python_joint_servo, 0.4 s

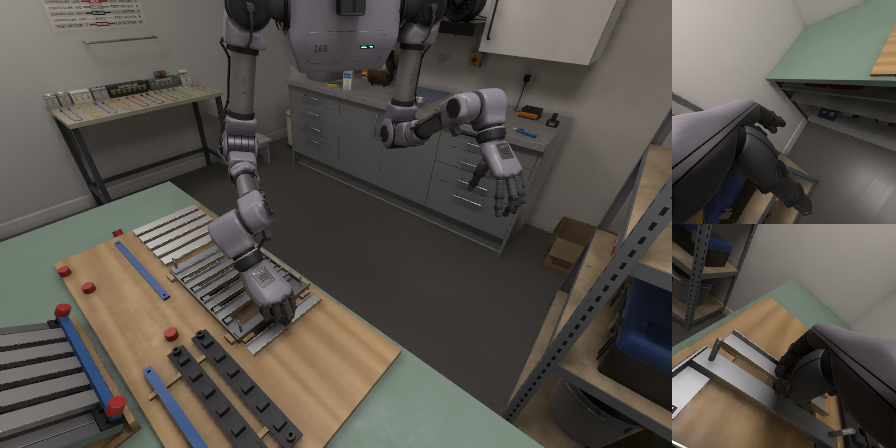R joints -5 11 97 36 -54 -37, 454 -269 29, 11 6 -99, 85 50 13, 6, tips 15 37 124, 21 58 125, 5 58 125, -11 40 66, -27 38 59. L joints -5 -4 131 -3 -89 -2, 410 260 214, 0 0 -100, -100 0 0, 96, tips 15 12 123, 26 -105 124, 5 -106 125, -16 -106 122, -40 -102 103. Torso joints 655. Base. Camera 933 -315 634, -76 27 -60, 32 95 2
right.servo_j([-0.092, 0.200, 1.688, 0.633, -0.935, -0.650])
right.gripper.move(0.006)
right.move_thumb(0.015, 0.037, 0.124)
right.move_index(0.021, 0.058, 0.125)
right.move_middle(0.005, 0.058, 0.125)
right.move_ring(-0.011, 0.040, 0.066)
right.move_little(-0.027, 0.038, 0.059)
left.servo_j([-0.085, -0.063, 2.290, -0.047, -1.558, -0.042])
left.gripper.move(0.096)
left.move_thumb(0.015, 0.012, 0.123)
left.move_index(0.026, -0.105, 0.124)
left.move_middle(0.005, -0.106, 0.125)
left.move_ring(-0.016, -0.106, 0.122)
left.move_little(-0.040, -0.102, 0.103)
torso.move(0.655)
base.move(0.000, 0.000, 0.000)

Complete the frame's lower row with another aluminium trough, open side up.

right.servo_j([-0.093, 0.200, 1.688, 0.634, -0.934, -0.650])
right.gripper.move(0.000)
right.move_thumb(0.015, 0.042, 0.124)
right.move_index(0.021, 0.053, 0.125)
right.move_middle(0.005, 0.053, 0.125)
